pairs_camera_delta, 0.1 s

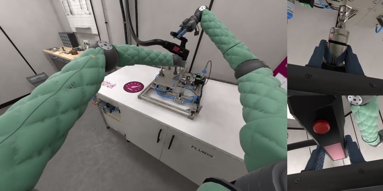R 238 -426 690, -75 64 16, 31 56 -77, 40. L 340 -278 862, 58 -12 80, -77 -39 50, 36. Camera 600, 0 -78 -63

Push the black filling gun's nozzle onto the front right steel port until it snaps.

R: position x=+2 y=+3 z=+4 rotation rx=-0.9 ry=+0.6 rz=+0.1 grip=-9 | L: position x=-1 y=+5 z=+5 rotation rx=+0.3 ry=+0.0 rz=+0.1 grip=-36
